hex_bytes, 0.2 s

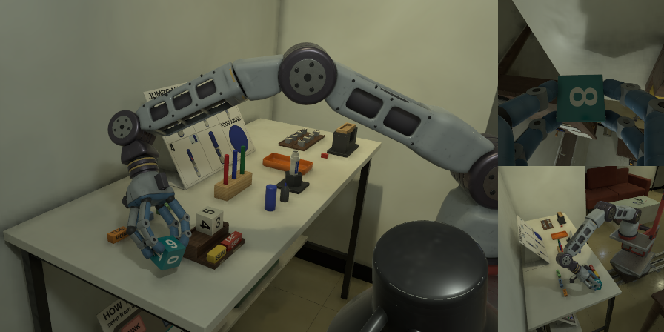R -140 464 719, 36 74 -57, 64 25 73, 40, tips 18 -28 146, 18 28 146, -18 28 146, -18 -28 146. Base. Camera 536, 2 37 93, 100 -5 0

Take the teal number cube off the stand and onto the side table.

82F7AE85F8467379B5CD7800800800800800800800800800800800800800800800
